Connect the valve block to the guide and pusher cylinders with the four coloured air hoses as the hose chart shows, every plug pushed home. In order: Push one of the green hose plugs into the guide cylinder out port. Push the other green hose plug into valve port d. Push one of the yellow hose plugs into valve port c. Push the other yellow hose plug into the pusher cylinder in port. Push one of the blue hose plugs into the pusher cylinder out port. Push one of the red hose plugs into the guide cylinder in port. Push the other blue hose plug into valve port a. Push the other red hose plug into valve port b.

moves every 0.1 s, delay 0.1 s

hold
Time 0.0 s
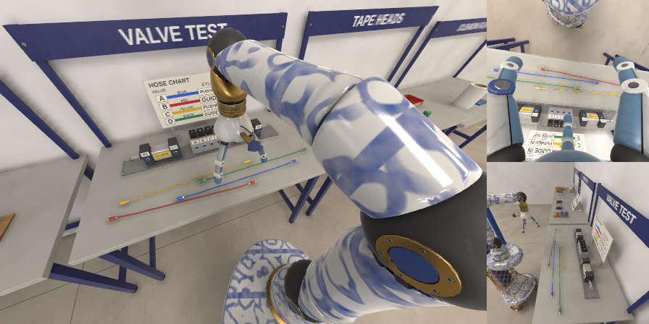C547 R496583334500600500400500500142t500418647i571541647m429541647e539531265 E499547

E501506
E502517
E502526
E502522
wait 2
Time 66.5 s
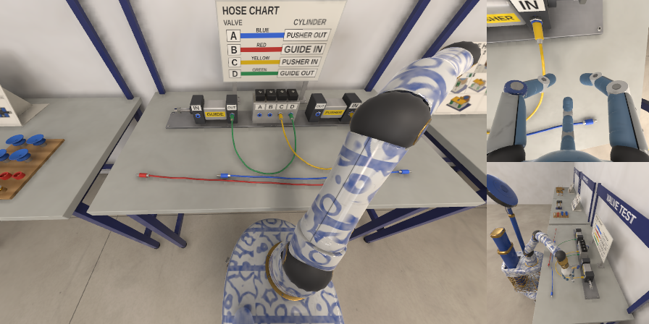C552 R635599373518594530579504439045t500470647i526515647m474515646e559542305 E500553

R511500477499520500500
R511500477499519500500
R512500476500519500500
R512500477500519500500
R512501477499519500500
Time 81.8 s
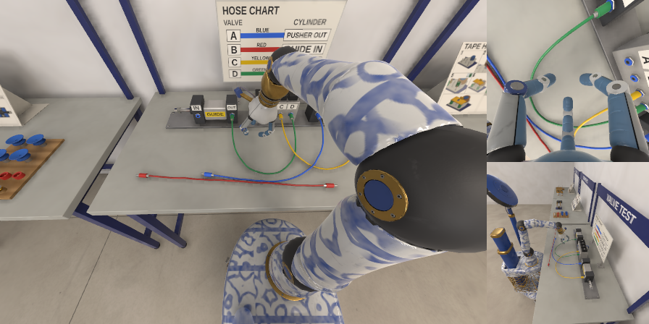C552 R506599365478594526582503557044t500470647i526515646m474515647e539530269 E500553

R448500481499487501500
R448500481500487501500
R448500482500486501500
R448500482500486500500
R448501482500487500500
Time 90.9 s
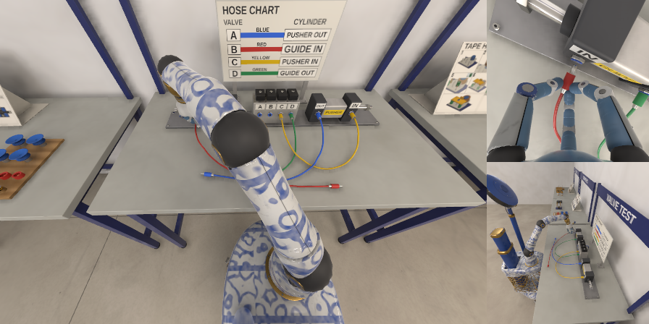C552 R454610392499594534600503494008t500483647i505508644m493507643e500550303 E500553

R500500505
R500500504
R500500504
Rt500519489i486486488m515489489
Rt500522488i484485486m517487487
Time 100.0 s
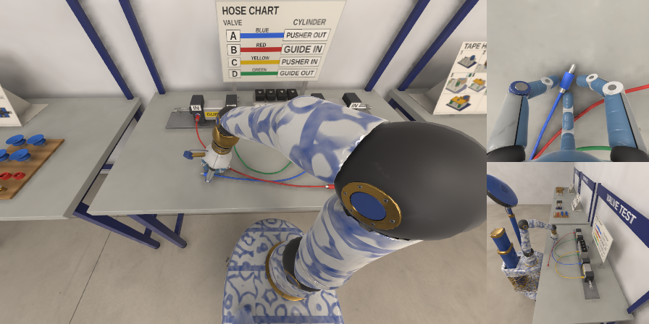C552 R473623336466594503520504598027t500476647i521512647m486509642e534530272 E500553

hold
Rt500505500i496497500m497500504
Rt500505500i496497500m497500504
Rt500505500i496497500m498500504
Rt500506500i496498500m498500503
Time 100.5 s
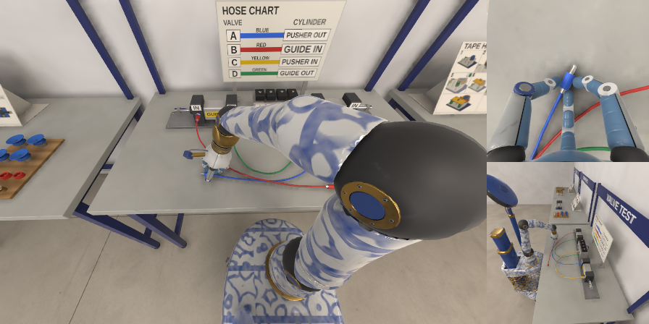C552 R473623336465594503520505598017t500480647i515508647m490507644e534530272 E500553

Rt500502499i499500499m495502502
Rt500510495i489494494m505496497
Rt500519490i479488486m515490490
Rt500525486i474484480m522486483
Rt500523488i480485484m520486484
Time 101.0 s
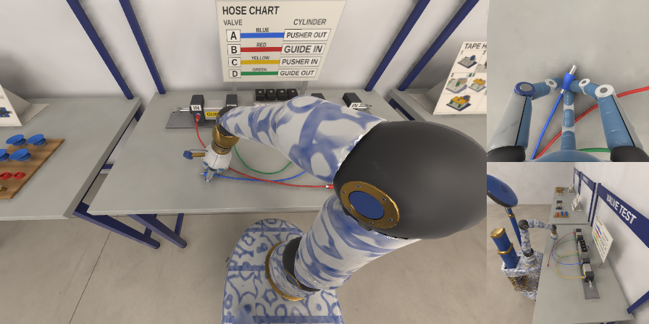C552 R473624336465594502520505598008t500482646i506507643m493506643e534530272 E500553

Ri484485487
Ri485484487m518486485
hold
hold
R500495501i486484487
R500485502
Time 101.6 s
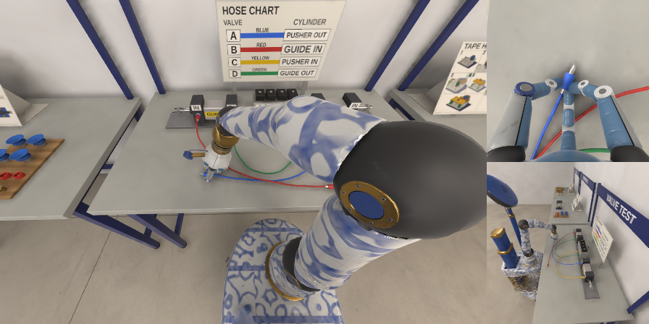C552 R473623336465594502520505598008t500482646i505507643m494506642e535530272 E500553

R502473502501501500500t500521489i484486486m516489488
R505467504500504500500t500517492i488489491m511491492
R512472510500510499500t500518491i487488490m512491491
R518480516500515499500t500520490i485487488m515489489
R521485519500517500500t500519491i486488489m514490490
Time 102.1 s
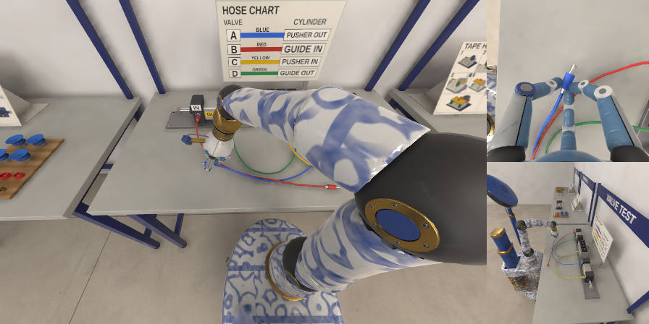C552 R477609340467594508533504594008t500482646i505507643m494506643e539530267 E500553

R522487519500518500500t500517492i488489491m511491492
R522489520500519500500t500516492
R522490520501518499500t500519490i486487488m514489489
R522492520501518499500t500521489i483486486m517488487
R522494520500519500500t500523487i481484484m519486485
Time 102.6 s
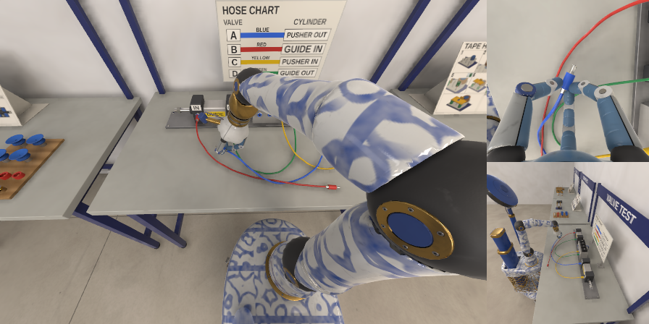C552 R489604351471594519563504578008t500483646i505508643m494506643e540530266 E500553

R523497521500519500500
R523498522500518499500t500523487
R523499522501518499500i481484483
R524501522501518499500
R524502521500518500500t500521489i483485486m517488487
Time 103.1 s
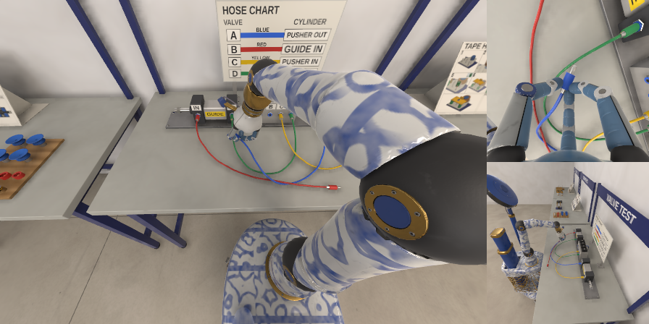C552 R502603363479594527585504552008t500483646i505508643m494506643e539530269 E500553

R524501522500519500500t500520489i484486487m515489488
R523501522500519499500t500518491i487488490m513490491
R523502522501518499500t500517492i488488491m512490492
R523502522501518499500t500518491i487488489m513490490
R523501522501518499500t500520490i484486487m516488488
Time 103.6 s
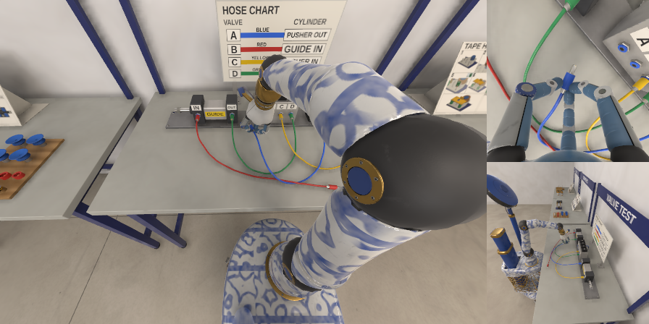C552 R515604375490594533598503521008t500483646i505508644m493506643e537530275 E500553

R520503522500517500500t500523487i482485484m519487485
R515506522500514500500t500521489i483486486m517488487
R509510522500511499500t500517491i488488490m512490491
R504513522501508499500
R501512520501506500500e488505518
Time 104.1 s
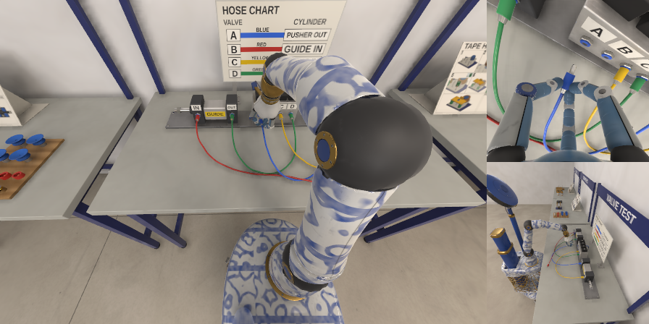C552 R522607385498594533600503498008t500483646i505508644m494506643e534532283 E500553

R500510515501504500500t500518491i486488489m513489490
R499505508t500517491i488488490m512490491
R500502503
hold
hold
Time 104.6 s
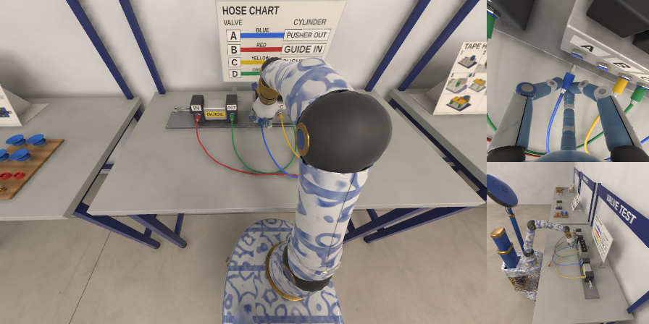C552 R522611391500594534600503493008t500483646i505508644m494507643e530534290 E500553

hold
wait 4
R499498503
R498497506
R498498507
R499499506
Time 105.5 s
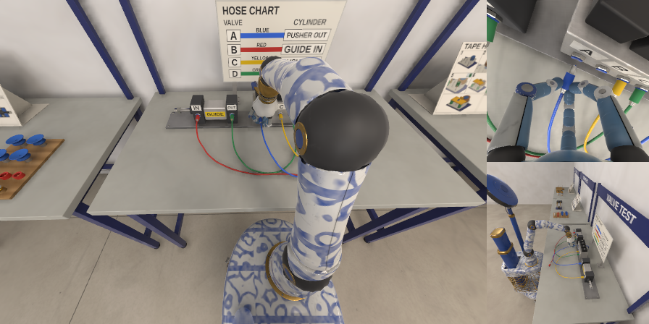C552 R522610393500594535600503494008t500483646i505508644m494507643e529535291 E500553

R500499505
R500499505
R500500504501500500500
R500500504
Rt500519490i485487488m515488489
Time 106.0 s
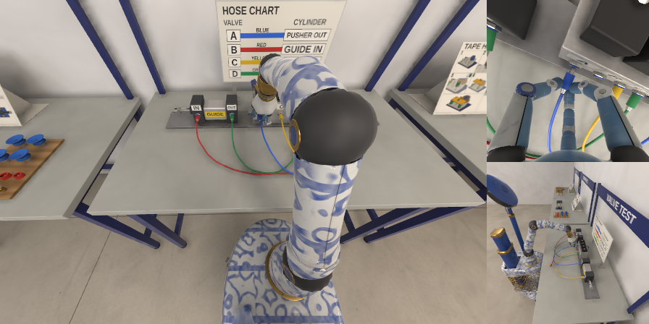C552 R522610395500594535600503494008t500483646i505508643m493507643e529535293 E500553

R500500503t500521488i483486486m517487486
Rt500523487i481484484m520485484
Ri481484483m520486484
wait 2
R500500503501500500500
R500500504502500500500
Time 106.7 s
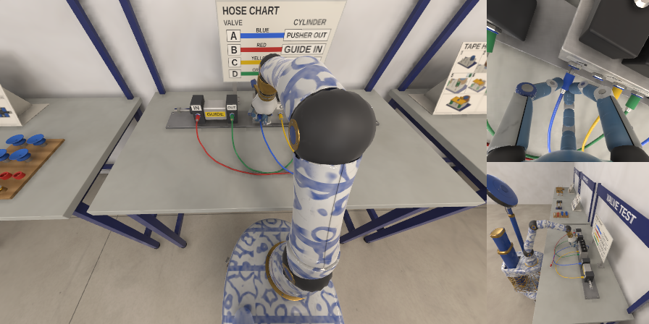C552 R522610395500594535600503494008t500483646i505508643m493506643e529535293 E500553

R500500506
R500501508
R500500509
R500500511
R500500512
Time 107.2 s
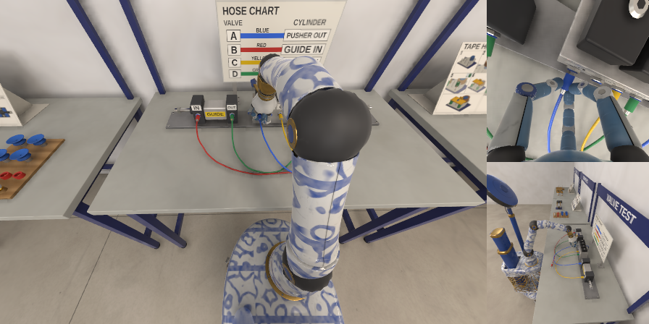C552 R522610398500593536600503494008t500483646i503508643m492506643e528536296 E500553

R501500513
hold
hold
hold
hold
R500500505
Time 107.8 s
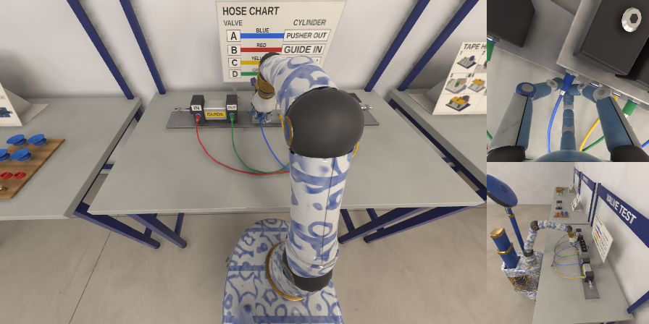C552 R522610399499594535600503494008t500483646i502508643m491507644e528537297 E500553

R500501501
R501501498
R501500496
R501500496
Rt500521488i485485486m518487486
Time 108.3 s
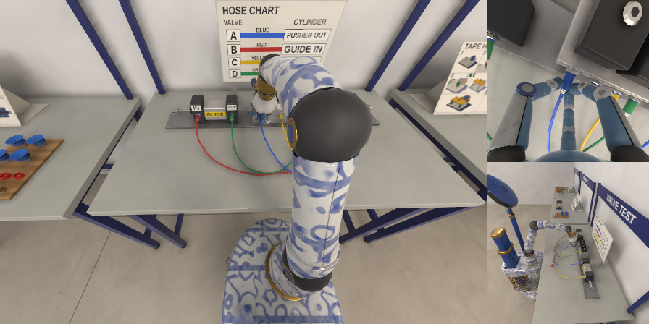C552 R522610397500593537600503494008t500483646i504508643m493506643e529536294 E500553

R500500497t500523487i482484483m520486484
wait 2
Rt500512495i490491493m511493493
Rt500499500i499500500m500500501
Ri501500500m499500500
Rt500499500i501501500m499501500
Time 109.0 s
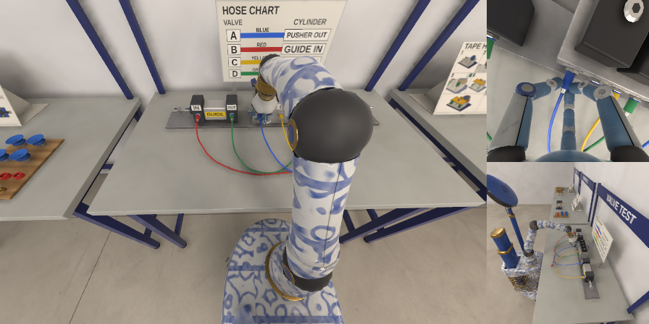C552 R522610397500593537600503494011t500481647i506509644m492507644e529536294 E500553

Rt500499499i501501499m498501499
Rt500498499i502501499m498501499
Rt500497499m497501499
Rt500498500m497501500
Rt500500501i506502501m496501501
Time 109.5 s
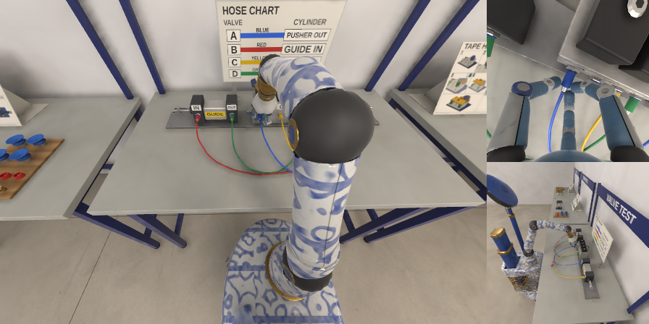C552 R522610397500593537600503494016t500478646i508510643m489509643e529535294 E500553

Ri508501503m495501503
Ri508501503m494501503
Ri506500502
Ri504500501m497501501
Rm498501501
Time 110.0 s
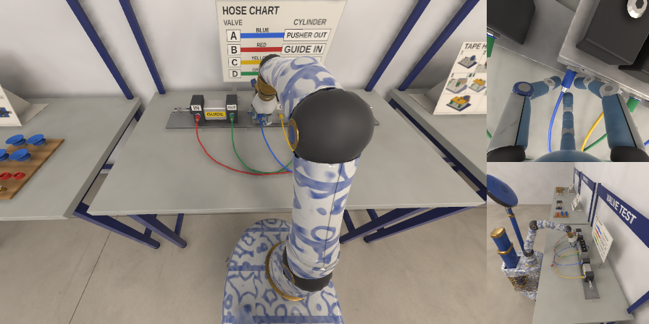C552 R522610397500593537600503494025t500479647i517510646m483510646e529535294 E500553

hold
R500495498t500497500i503502501m497502501
R500486495i503502500
R502477489500501500500t500495500i505502500m495502500
R505470483500503500500t500493500i506503500m493504500
R510474477499508500500
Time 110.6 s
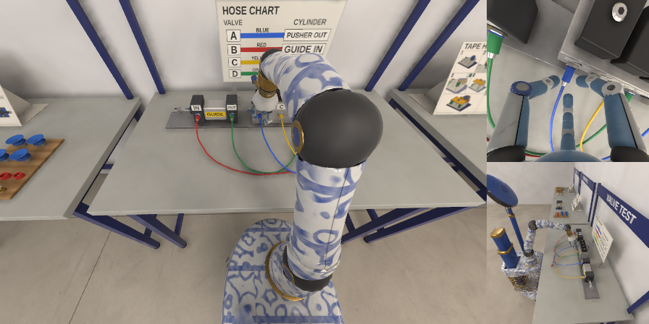C552 R522603393500593537600503493034t500475647i521512646m479512647e531533288 E500553

R518487474499514500500m496502500
R522498473499518500500i502501500
R523502473499519500500
R523502473499519500500
R524502473499519500500
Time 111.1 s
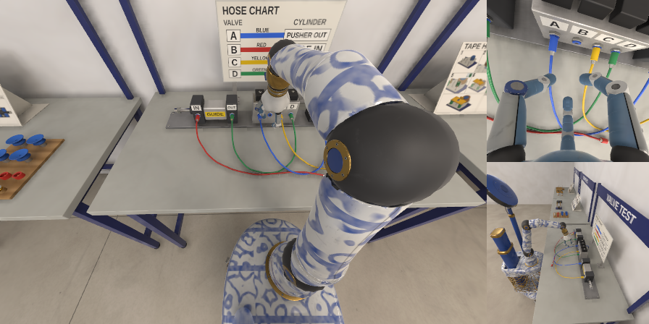C552 R532598380509593535594504466044t500470647i526515647m474515647e537530275 E500553

R524501473499519500500
R523501473499519500500
R523500473499519500500
R523500473499519499500
R523500474499518499500
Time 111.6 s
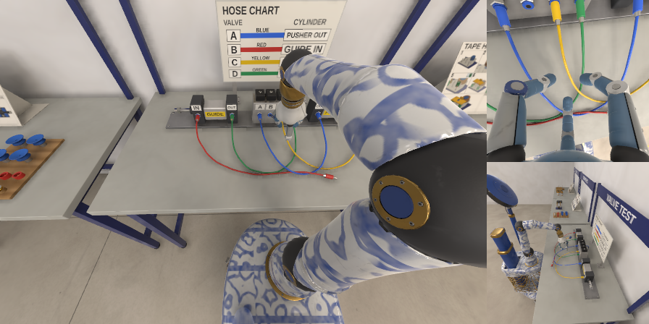C552 R545599365520593530576505436044t500470647i526515647m474515647e543530265 E500553

R523500474499518500500
R523500473499519500500
R523500473499519500500
R523500474499519500500
R523501474499519500500
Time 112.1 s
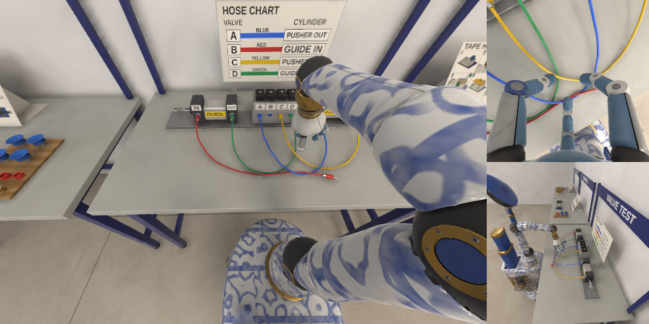C552 R556599352527594522553505415044t500470647i526515647m474515647e547530257 E500553

R523503474499519500500
R524504473499519500500
R523506473499519500500e484501488
R523508474500518499500e470500491
R522509475500518499500e467500495
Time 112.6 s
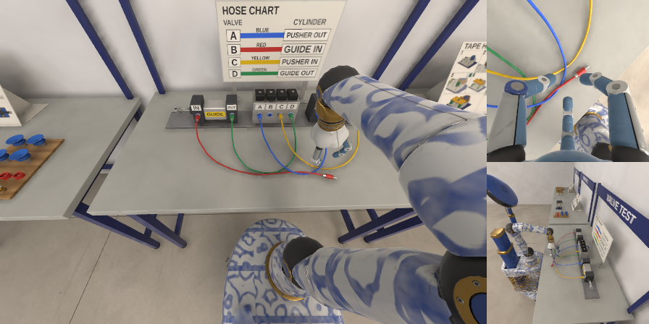C552 R570601335533594510517505402044t500470647i526515647m474515647e542531248 E500553

R521509477499517500500e471501500
R517508481499514500500e477501503
R512506486499510500500e485501503
R507503491500506500500e492500502
hold
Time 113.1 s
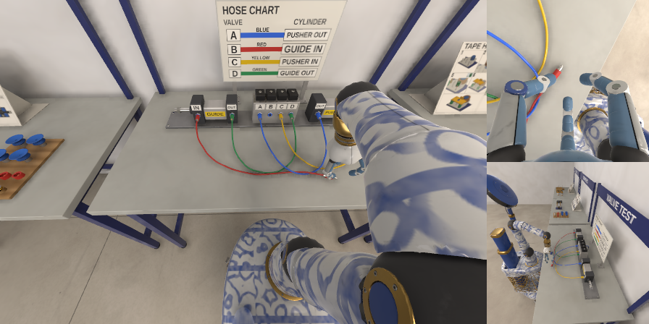C552 R579605325534594501493504400044t500470647i526515647m474515647e531532248 E500553

R501500500
hold
hold
hold
R498501504500504499500t500503500i498499500m502499500e488500511
R496505509500508499500t500507498i492495497m509495497e477499523
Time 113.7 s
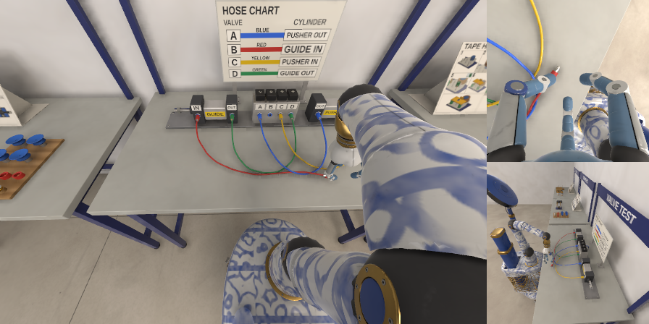C552 R580605325534594501491505400044t500470647i526515647m474515647e529532250 E500553

R495510513500509500500t500502500i498499500m502499500e472500532
R496511513500510500500t500504498i495497498m506497498e470503534
R496515512500510500500t500512496i486492494m514492494e473505535
R497524509500507501500t500503499i496498499m504498499e480505529
R499530504500503501500t500508498i489494496m511494496e488504522
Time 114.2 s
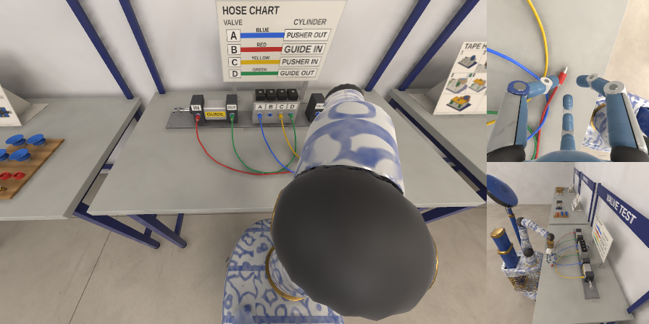C552 R578610330534594495475504403028t500478645i519510644m482510645e518532263 E500553

R500526501t500493503i508505504m491505504e491504515
R500519500e492503511
R500514500e494502508
R500512500e496502506
Ri501500501e499501503
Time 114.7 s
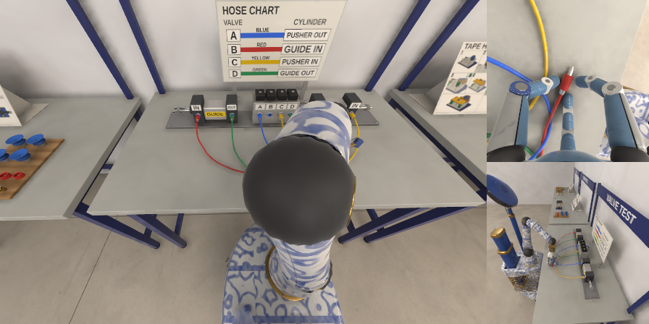C552 R577622332533594495473504404029t500475646i521512646m484510643e513534273 E500553

R502506499t500505500i496498500m496501504
Rt500504500
Ri495498500m496501505
Rt500504500i496498500m496500504
Rt500504500i496498500m496500504
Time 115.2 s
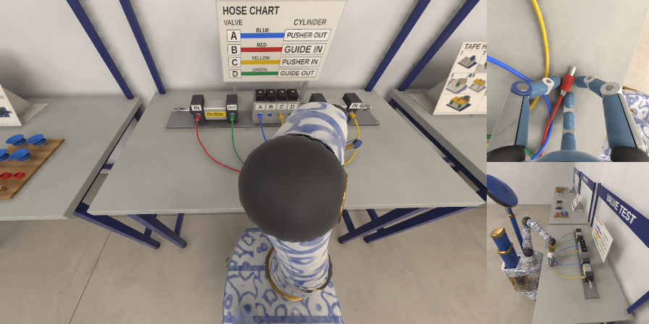C552 R577623332534594496473505404022t500478646i517510647m488509643e512534273 E500553

Rt500504500i496497500m497500504
Rt500505500i496497500
Ri496497500m498499503
Rt500501500i495497500m494502503
R501506498t500506497i493496496m500498500
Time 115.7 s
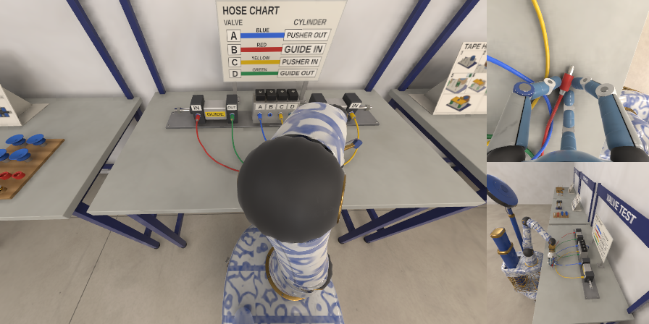C552 R577623332534594496473506404016t500480647i513507647m491508644e512534272 E500553

Rt500514493i483490488m510492493
Rt500523488i475485480m519487486
Rt500524488m520486485
Rt500523488i482486485
Ri483486486m519488486
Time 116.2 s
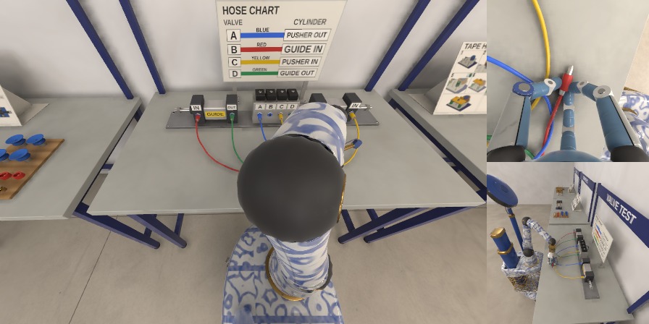C552 R577623332534594496473506404008t500481645i505506643m493506642e512534272 E500553

hold
Ri483485486
R500498497
R500489497e490504503
R499477500499499500500e480508504
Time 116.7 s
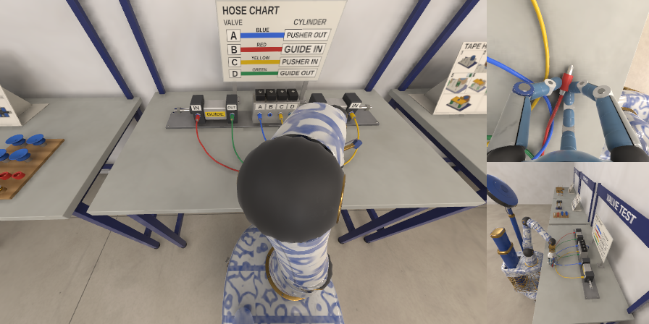C552 R577622331534594496473505404008t500481645i505506644m493506642e510535273 E500553

R497468503499497500500t500517492i491488492m511490492e477510504
R493470508499492500500m512490491e480509502
R488480513499487500500t500520490i488486490m515488489e488505498
R485487516500483500500t500523488i485485487m517487486
R485489517500482500500t500524487i484484486m518487485
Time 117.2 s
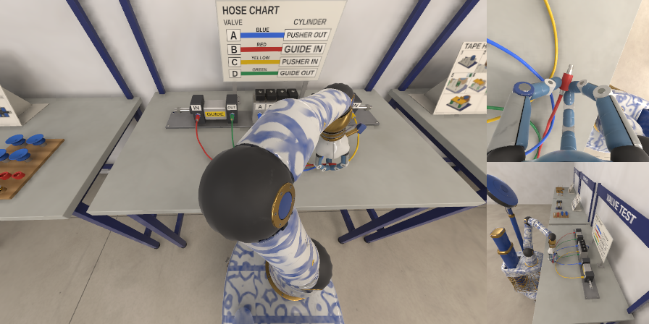C552 R574609336535594499487504401008t500481646i506505644m493506642e502539272 E500553

R485491517500482500500
R484492518500481500500m518486485
R484492518500481500500
R484493518500481500500
R484495518501482500500i485483487m517486485
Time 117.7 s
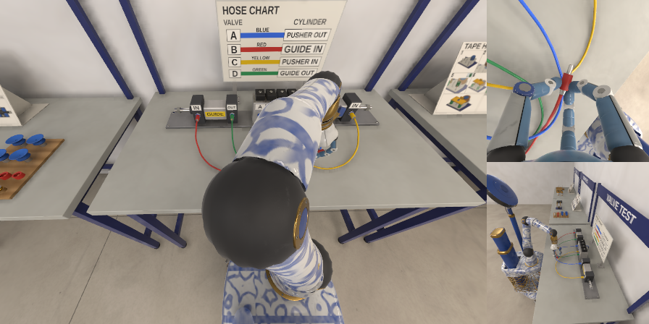C552 R565604345534594511521504402008t500481646i506505644m494506642e505537267 E500553

R484496518501482500500
R484497519501481501500
R484498519500481501500t500522488i488485489m515487487
R483499519500482500500t500520490i491486492m512488490e520493499
R483500520501482500500t500518491i494487494m510490492
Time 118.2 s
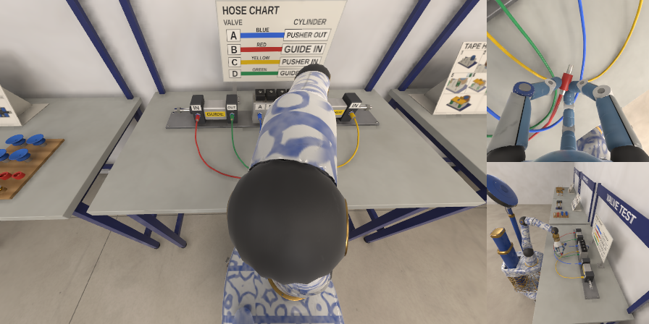C552 R556603356528594522553504415008t500481646i506505644m494506642e513534266 E500553

R483501520501481500500
R483501519501481500500t500519490i493486493m511489491
R483501519501481501500t500519491i494487494m510489492
R484501520501481501500t500521489i491486491m512488489
R484502520500482500500t500520490i493486493m511489491
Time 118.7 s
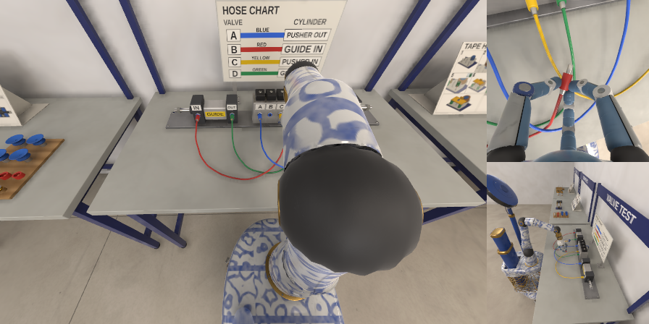C552 R547603367519593531579504439009t500480646i507505644m494506642e524531268 E500553

R483501520500482500500t500519490i494487494m510489492
R484501520500481500500i495487494
R484501520501481500500m509489492
R485502520501483501500
R487503520501485501500
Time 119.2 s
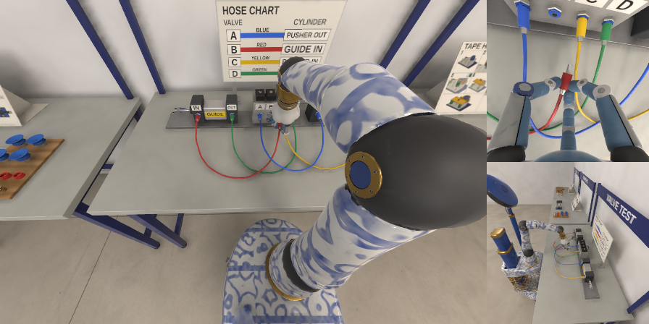C552 R538604378508593536595504469009t500480646i507505644m494505643e545531277 E500553

R492507522501487500500
R496511523501490500500
R499513521500492501500t500521489i494487494m510488491
R500512517500494500500t500523487i491485491m513487488
R500508511501497500500t500525486i489484490m515486486
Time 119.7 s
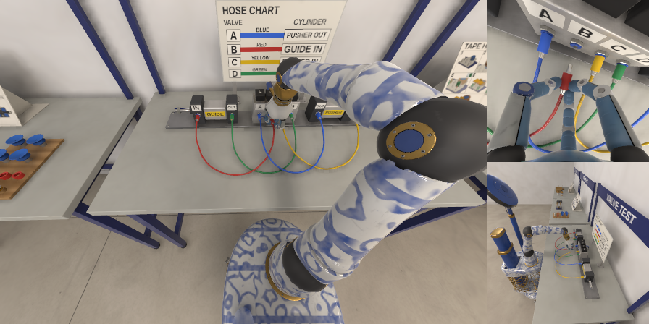C552 R534609388501593537599504487009t500480646i507505644m494505643e558535288 E500553

Rt500520490i495488495m509489492
hold
Rm508489492
Rt500520489
hold
hold
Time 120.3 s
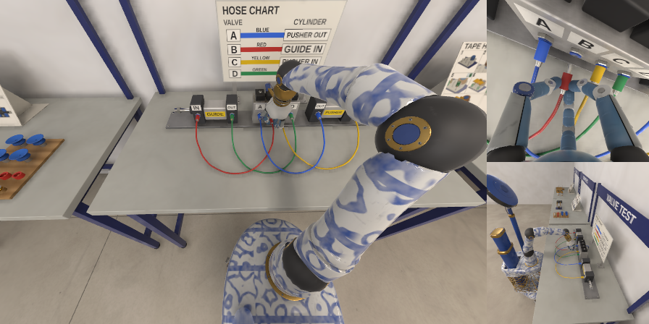C552 R534611391500593537599504490009t500480646i507505645m494505642e559537291 E500553

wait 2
R500499501501501500500
R499499502503502500500
R499499503503503500500
R499499502503503500500
R499499503503503500500
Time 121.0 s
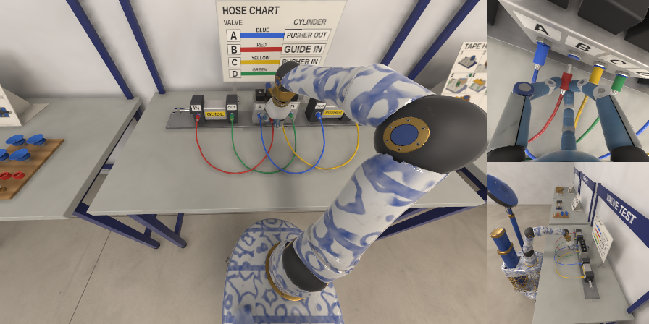C552 R534611392501591541599505486009t500480646i507505645m494505642e558536290 E500553

R499499502503503500500
R499499504503502500500
R499499504
R500500505t500521489m508488492e505503506
R500500506
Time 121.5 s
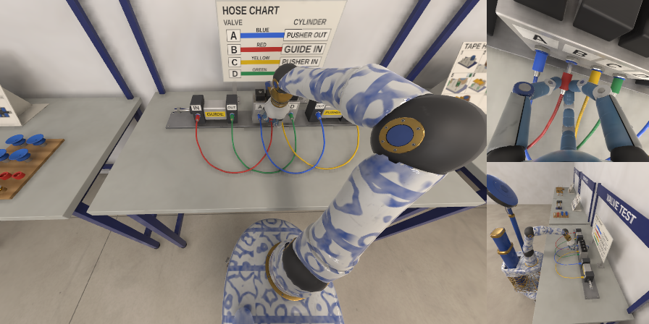C552 R534610394503590544598505484009t500480646i507505645m494505642e557536291 E500553

R500500506
R500499505
Rt500523486i493487493m511486489
Rt500526485i491485491m513485487
Rt500527483i488484489m516484485
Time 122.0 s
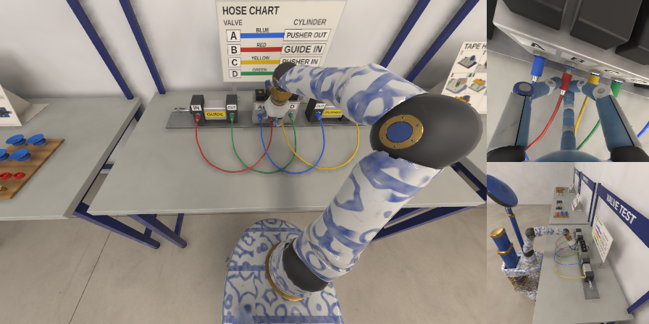C552 R534610396503590544599505484008t500481646i507505644m494506642e558537293 E500553

Rt500525485
hold
Ri489484490
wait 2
R500500504501501500500
R500501506
R500501507501501500500
R500500508i490483490m515483485
R500500510
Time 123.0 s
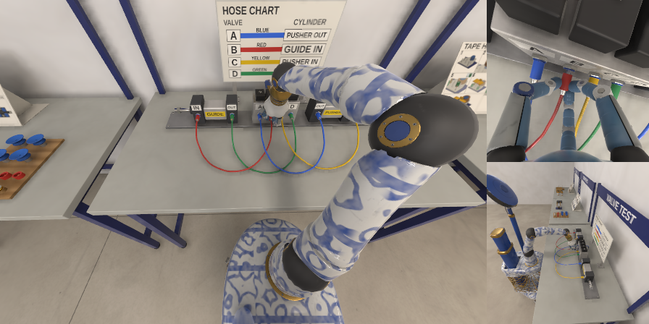C552 R534610397503589545598505483008t500481646i506505644m494506642e558537294 E500553

R501500512i491483491
R501500512t500522488i479486482m518488486
R500499511
hold
hold
